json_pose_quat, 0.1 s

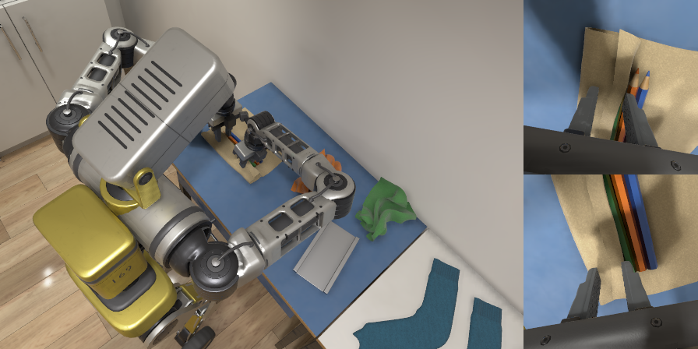R 416 18 843, 0 14 -99, 99 -14 -2, 27. L 433 144 842, -3 -5 -100, 99 -14 -2, 31. Base. Camera -84 -361 1789, 45 28 -85, 67 -73 11
{"right": {"position": [0.416, 0.018, 0.843], "rotation": [0.054, -0.753, -0.654, -0.046], "gripper": 0.027}, "left": {"position": [0.433, 0.144, 0.842], "rotation": [0.010, 0.754, 0.656, -0.027], "gripper": 0.031}, "base": [0.000, 0.000, 0.000]}

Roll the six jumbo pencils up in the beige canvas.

{"right": {"position": [0.428, 0.016, 0.841], "rotation": [0.056, -0.753, -0.654, -0.044], "gripper": 0.020}, "left": {"position": [0.443, 0.142, 0.841], "rotation": [0.006, 0.754, 0.656, -0.032], "gripper": 0.026}}
